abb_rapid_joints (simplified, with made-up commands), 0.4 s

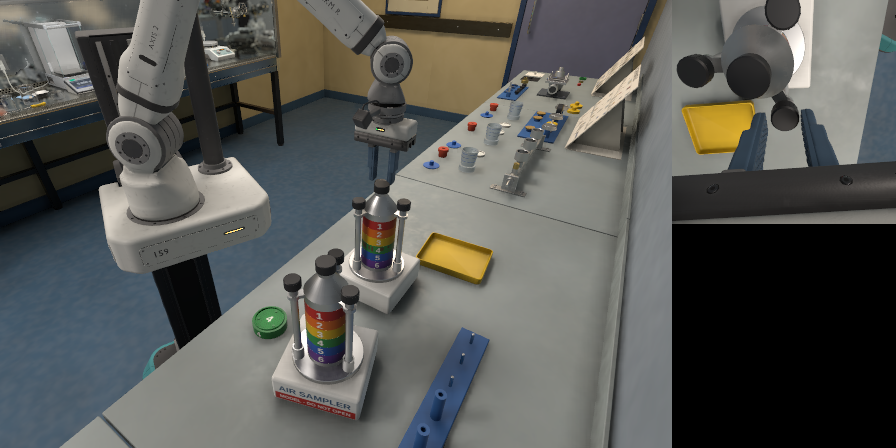R joints -56 20 110 0 50 117, 330 396 253, -1 0 -100, -88 -48 1, 30. Torso joints 556. Base. Camera 895 -47 613, -72 42 -56, 51 86 0
MoveAbsJ [-55.6,20.3,110.2,0.2,49.8,116.7], v10, fine, tool0;
g_MoveTo 29.7;
Set_torso [556.2];
Set_base [0.0,0.0,0.0];

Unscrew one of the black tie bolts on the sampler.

MoveAbsJ [-55.6,21.2,111.3,0.5,47.6,166.8], v40, fine, tool0;
Set_base [0.2,0.0,0.0];
